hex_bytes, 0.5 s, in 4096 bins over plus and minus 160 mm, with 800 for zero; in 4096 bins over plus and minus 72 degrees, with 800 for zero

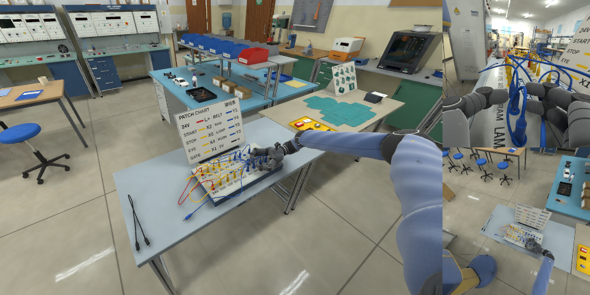R 172 673 710, -91 14 -39, -40 -3 92, 24, tips 0 -23 159, 15 22 160, -15 25 160. Base. Head -13 38. Camera 751, 0 62 78, 100 0 0

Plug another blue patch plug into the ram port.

83D8077F07FB754829DAE8008008008008008008007DD80B800800800800800
